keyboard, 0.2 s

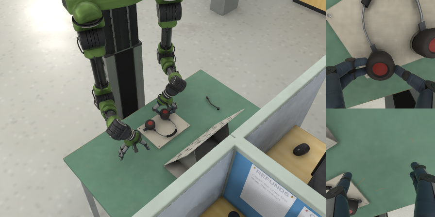R -147 1365 938, 0 100 0, -93 0 -36, 126, tips 0 -75 145, 12 74 147, -12 74 146. L 11 1412 1250, 0 100 0, -97 0 -22, 51, tips 0 34 133, 12 -34 134, -12 -34 134. Base. Camera 2307, 0 74 67, 100 0 0

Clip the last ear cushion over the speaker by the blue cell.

L> f6 x15
